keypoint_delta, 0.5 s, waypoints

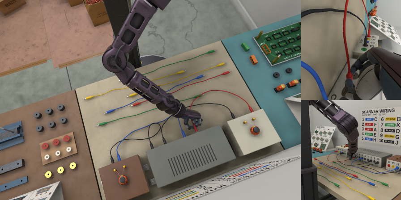R 157 931 217, 27 66 -70, 93 0 36, 2, tips 14 28 90, 16 47 92, 6 38 53, -8 36 47, -18 35 43. Base. Camera 965, -5 93 36, 100 5 0

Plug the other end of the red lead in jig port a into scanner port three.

R503501490505499502497499499t502517491i503484489m500500500r500499500l500500500 B500500500
